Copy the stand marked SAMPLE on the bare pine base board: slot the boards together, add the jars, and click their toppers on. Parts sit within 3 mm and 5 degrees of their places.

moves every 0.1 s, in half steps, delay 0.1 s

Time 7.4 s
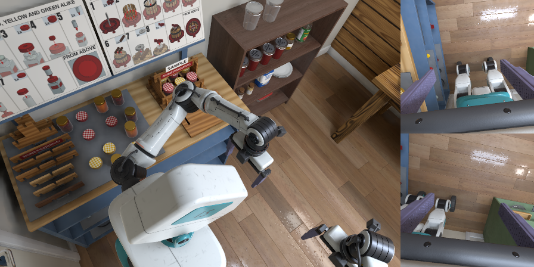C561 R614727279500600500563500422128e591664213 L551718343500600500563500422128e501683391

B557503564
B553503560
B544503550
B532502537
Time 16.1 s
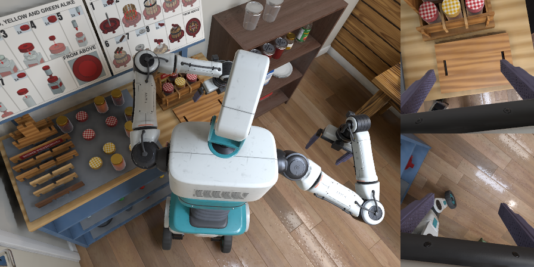C561 R651764371499600500585501448128e656729302 L524759444480593530584500555128e465683415

L500502500502500500500
L500500500
hold
L492500501e492492497
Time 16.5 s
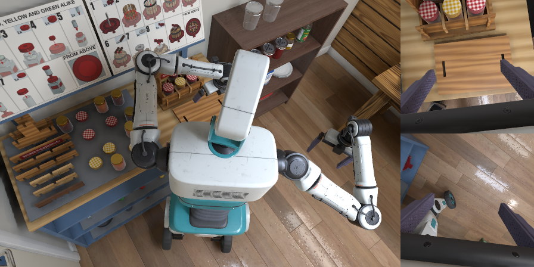C561 R652764370500600500585500447128e656729302 L524759445479593531583500556128e465683415

L474500499496500498500
L448502498495500495500
L420504494493500495500
L404504492491500495500
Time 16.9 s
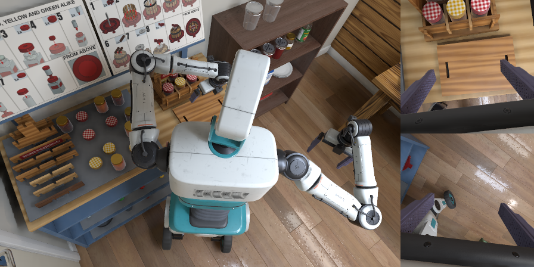C561 R652764370500600500585500448128e656729302 L516760444481594529583500556128e453683413

L400504492491500495500e395508467
L401504490491500495500
L403504488489498495500
L403506484489498495500
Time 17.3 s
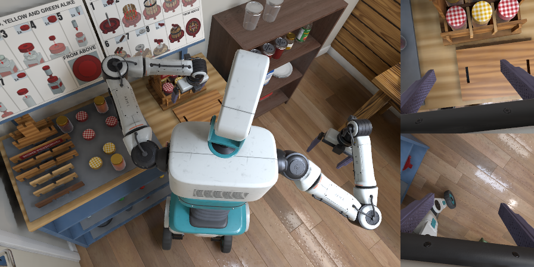C561 R652764370500600500585500447128e656729302 L494760443486596522583499555128e430686405

L406506480491500495500e417516441
L406506476491500495500
L408504475492500497500
L408506475494500499500
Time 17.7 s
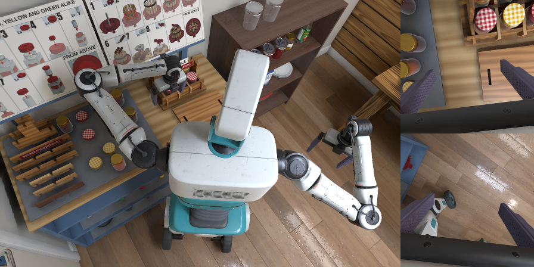C561 R652764370500600500585500447128e656729302 L473762438491598515583499556128e412691391

L406508474
L405508472498498500500e446524419
L405506466
L406506462498500500500
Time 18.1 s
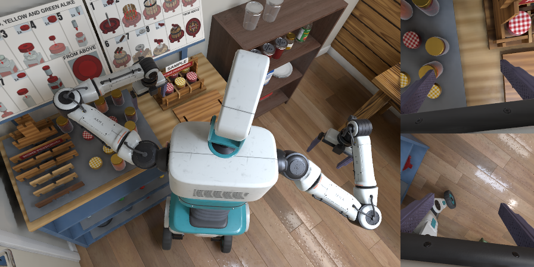C561 R652764370500600500585500447128e656729302 L453763432492599513583499556128e399697373

L406506462
L408506462498500502497
L408504462
L408502464501498504491
